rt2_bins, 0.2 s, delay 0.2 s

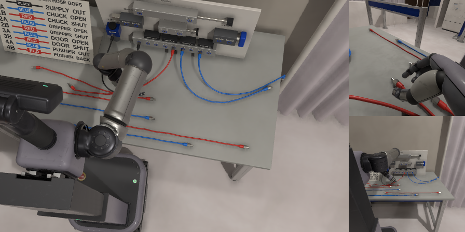R 379 -213 842, 18 -68 -72, -95 -30 4, 14, tips 12 21 104, 13 58 105, 5 36 62, -8 34 56. Base. Camera -178 -425 2281, 30 4 -95, 9 -100 -2

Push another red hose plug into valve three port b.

0 125 121 117 126 129 111 211 128 128 128 128 128 128 128 128 128 128 128 128 128 128 128
